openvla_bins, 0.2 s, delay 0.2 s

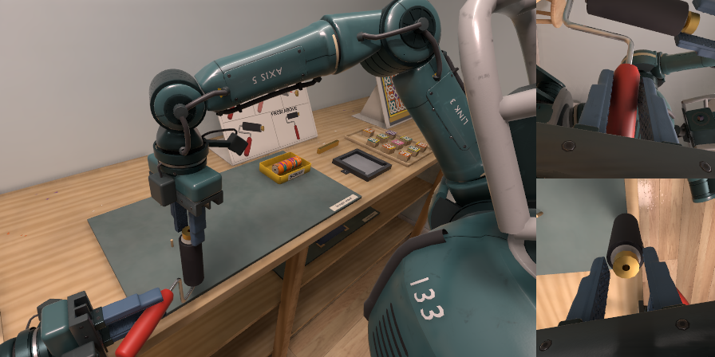R -124 81 466, -7 84 54, 75 41 -53, 32. L -164 183 427, 85 -25 46, 4 -84 -54, 24. Base. Camera 1301, 7 -84 -54

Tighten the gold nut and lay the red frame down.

128 128 128 134 54 81 75 128 128 128 128 128 128 20 128 128 128
